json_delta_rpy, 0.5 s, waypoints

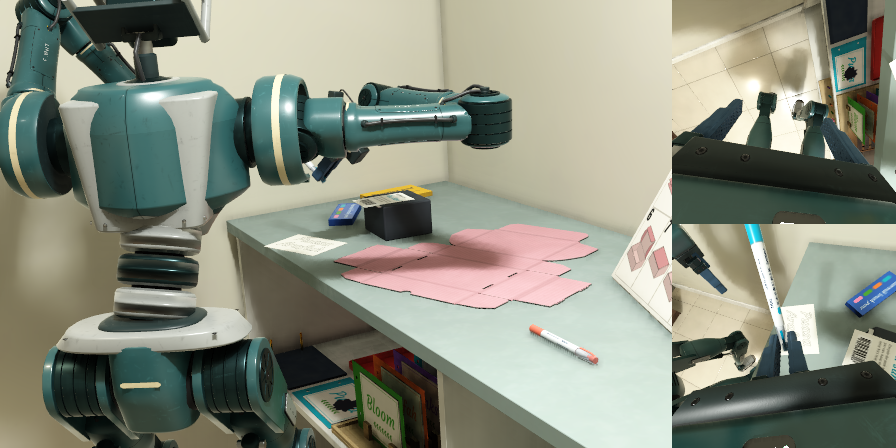R 378 -219 966, 34 62 -71, 88 -47 1, 12. L 341 88 885, 0 0 -100, 0 -100 0, 110. Base. Camera -1457 -493 1338, 96 13 -25, 12 -99 -8

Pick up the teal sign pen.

{"right": {"position": {"x": 16.4, "y": 32.7, "z": -0.2}, "rotation": {"roll": -0.1, "pitch": 0.1, "yaw": 5.5}, "grip": 0.00}, "left": {"position": {"x": 0.5, "y": 0.3, "z": -0.5}}, "base": {"forward": 4.5, "left": 6.0, "turn_left": -5.5}}
